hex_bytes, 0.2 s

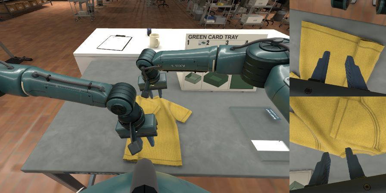R 52 408 438, 21 95 21, -98 20 8, 30. L 5 412 210, 28 96 -3, -96 28 9, 30. Base. Head 0 43. Camera 491, 0 69 73, 100 0 0

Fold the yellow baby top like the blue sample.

83065985175D8BE820BAB81469D8796FA8007FEB9A800800800800800
